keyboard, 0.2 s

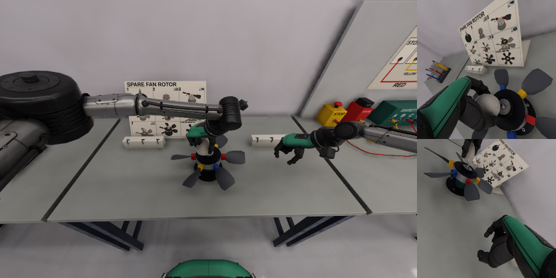R 299 435 351, 0 100 -1, -71 1 70, 20, tips 15 23 124, 16 71 126, 6 44 74, -10 40 66, -21 39 60. L -20 378 361, -1 100 0, 76 0 -64, 45, tips 15 -14 124, 24 -73 125, 6 -74 125, -10 -42 56, -22 -42 51. Base. Head 0 39. Camera 537, 0 68 73, 100 0 0

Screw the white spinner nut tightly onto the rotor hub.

L> d13 f7 w7 q3 x15
